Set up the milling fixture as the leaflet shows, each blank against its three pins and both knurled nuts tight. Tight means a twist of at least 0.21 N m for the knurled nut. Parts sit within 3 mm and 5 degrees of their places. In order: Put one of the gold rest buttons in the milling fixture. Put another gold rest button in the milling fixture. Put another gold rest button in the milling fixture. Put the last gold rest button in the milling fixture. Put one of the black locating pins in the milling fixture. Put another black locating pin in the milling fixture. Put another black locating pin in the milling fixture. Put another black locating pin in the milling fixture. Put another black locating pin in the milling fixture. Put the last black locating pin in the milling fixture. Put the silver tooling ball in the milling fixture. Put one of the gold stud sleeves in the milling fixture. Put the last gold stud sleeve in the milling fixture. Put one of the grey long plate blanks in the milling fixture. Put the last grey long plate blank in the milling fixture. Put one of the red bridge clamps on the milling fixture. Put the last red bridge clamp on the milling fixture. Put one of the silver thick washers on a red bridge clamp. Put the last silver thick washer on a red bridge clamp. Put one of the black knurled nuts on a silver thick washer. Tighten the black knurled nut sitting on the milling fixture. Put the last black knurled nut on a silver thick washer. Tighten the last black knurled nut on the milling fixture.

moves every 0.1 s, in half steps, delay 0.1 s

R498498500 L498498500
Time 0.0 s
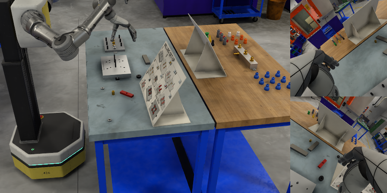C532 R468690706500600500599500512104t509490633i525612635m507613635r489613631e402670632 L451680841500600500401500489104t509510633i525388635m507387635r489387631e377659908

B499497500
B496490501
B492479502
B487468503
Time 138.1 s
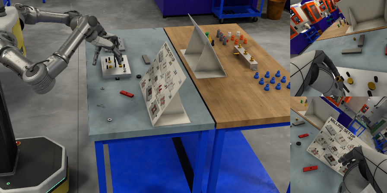C532 R451690634500600500599500517104t509490633i525612635m507613635r489613631e390670557 L450730746515598490435503424002t518461622i519435623m507451567r489453560e379698805

Lt499492497
Lt499492497
Lt499492497
L498498500t499492497
Lt499492497
Lt499492497
L498498500t499492497
Lt499492497
L496500499t499492497
L495506497t499492497
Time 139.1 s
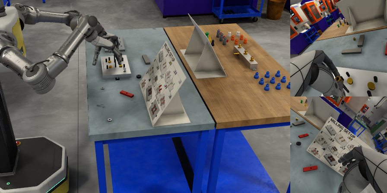C532 R451690634500600500599500517104t509490633i525612635m507613635r489613631e390670557 L450730745515598490435503424002t518461622i519435623m507451567r489453560e379698805

L495508497t499492497
L498508500t499493497
L499508502t499493497
L497510503t499492497
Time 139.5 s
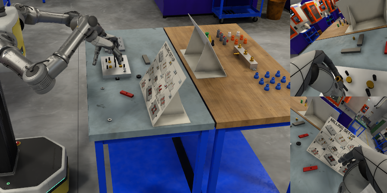C532 R451690634500600500599500517104t509490633i525612635m507613635r489613631e390670557 L450732745515598490435503424002t518462622i519435623m507451567r489453560e379699804

L496510501t499492498
Lt499492498
Lt499492498
Lt499493497i502508496
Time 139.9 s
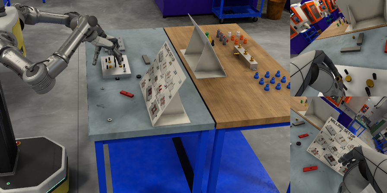C532 R451690634500600500599500517104t509490633i525612635m507613635r489613631e390670557 L450733745515598490435503424002t518461622i519435623m507451567r489453560e378700804

Lt499492497
L497504503500506500500t499492497
L499514502500516500500t499493498i501508497
L499520502500524500500t499493497
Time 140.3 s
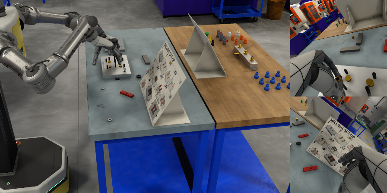C532 R451690634500600500599500517104t509490633i525612635m507613635r489613631e390670557 L450735745514598490431503428002t518461622i519435623m507451567r489453560e377700806

L499520502500530498500t499492497
L497516503500534498500t499492497
L497512503500538500500t499492498e473486533
L499512502498538500500t499492497
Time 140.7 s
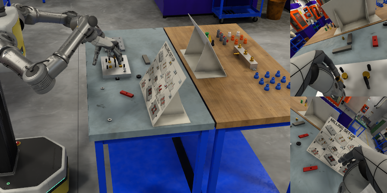C532 R451690634500600500599500517104t509490633i525612635m507613635r489613631e390670557 L450739745512599487416503446002t518461622i519435623m507451567r489453560e372699811

L499514502498536499500t498492497
L499520502498530499500t499492497
L499524502500520498500t498492497
L498522500500510500500t498492497
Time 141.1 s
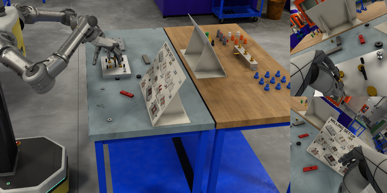C532 R451690634500600500599500517104t509490633i525612635m507613635r489613631e390670557 L450743745509598485406503465002t518461622i519435623m507451567r489453560e367699816

L496514501t498492497
L496506501t498492497
L498502500t498492497
L498500500t498493497
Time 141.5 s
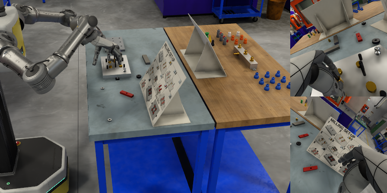C532 R451690634500600500599500517104t509490633i525612635m507613635r489613631e390670557 L450745745508598485406503466002t518461622i519435623m507451567r489453560e367700816

Lt498492497
Lt498492498
Lt499496499i500504498
L498496500t500500499i500501500
Lt500501500i500499500
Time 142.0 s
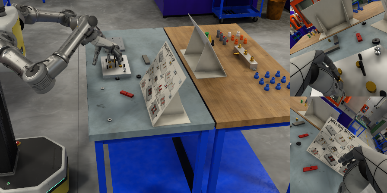C532 R451690634500600500599500517104t509490633i525612635m507613635r489613631e390670557 L450745745508598485406503466003t518462622i518435623m507451567r489453560e367700816

hold
L498488500t500501500i500499500
L498470500i500499500
L498444500t499505500i499495500m500500501
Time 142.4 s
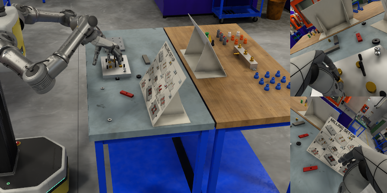C532 R451690634500600500599500517104t509490633i525612635m507613635r489613631e390670557 L450744745508598485406503466005t517464622i518433624m507451567r489453560e367699816

L496420501t499506500m500501506r500502505e514450507
L498404500r500501505e515440509
L498400500m500500506r500501506e516440504
L498420500m500500506r500501506
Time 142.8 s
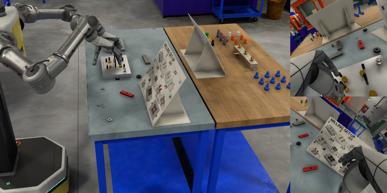C532 R451690634500600500599500517104t509490633i525612635m507613635r489613631e390670557 L450727745509598485406503466013t516469622i518428624m507452573r489454565e370688817

L498458500500502500500m500501506
Lr500502504
hold
Lm499500501
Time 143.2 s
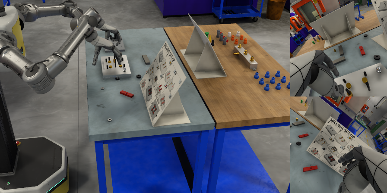C532 R451690634500600500599500517104t509490633i525612635m507613635r489613631e390670557 L450720745509598485406503467013t516470622i518428624m507453579r489456571e370685817

hold
Lm500500501
B500505494
B500514485
B501525473
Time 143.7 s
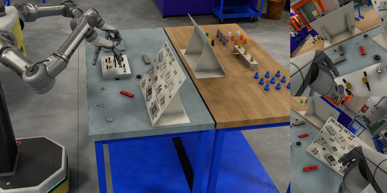C532 R451690633500600500599500516104t509490633i525612635m507613635r489613631e387670557 L451720744508598485405503468013t516470622i518428624m507453580r489457571e372685818

B501535463
B502545453
B502553444
B503559437
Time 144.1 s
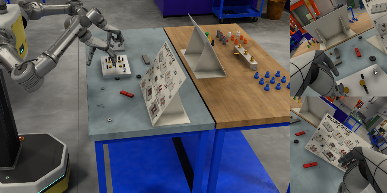C532 R442690631500600500600500504104t509490633i525612635m507613635r489613631e368670564 L455720742507598484402503479013t516470622i518428624m507453580r489457571e387685825

B504564431
B505568427
B505570425
B505570425
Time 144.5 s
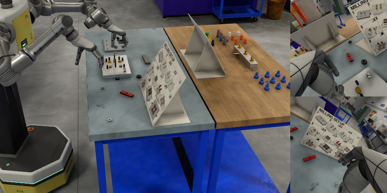C532 R426690630500600500599500484104t509490633i525612635m507613635r489613631e340670580 L462720736503598483400503499013t516470622i518428624m507453580r489457571e413685831

B505569425
B504566429
B503562434
B503556440
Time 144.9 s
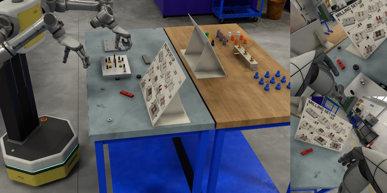C532 R410690632500600500593500463104t509490633i525612635m507613635r489613631e315670601 L467720728499598482402503521013t516470622i518428624m507453580r489457571e439685831

B503549448
B502540457
B501530467
B500520478
